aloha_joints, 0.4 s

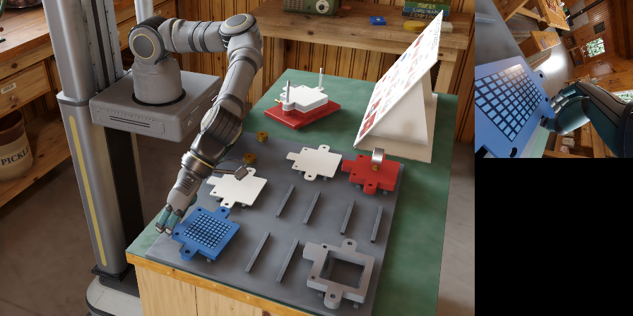R joints -3 78 -75 88 41 42 25, 335 -429 43, -35 -4 -94, -6 -100 6, 22, tips 13 22 104, 18 56 105, 3 56 105. Torso joints 580. Base. Camera 720 -1025 657, -32 77 -55, 93 38 -1
[-0.045, 1.358, -1.302, 1.529, 0.709, 0.741, 0.440, 0.27, 0.013, 0.022, 0.104, 0.018, 0.056, 0.105, 0.003, 0.056, 0.105, 0.580, 0.000, 0.000, 0.000]

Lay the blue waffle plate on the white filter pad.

[-0.043, 1.473, -1.339, 1.418, 0.616, 0.849, 0.503, 0.08, 0.015, 0.050, 0.093, 0.017, 0.040, 0.099, 0.004, 0.046, 0.101, 0.580, 0.000, 0.000, 0.000]
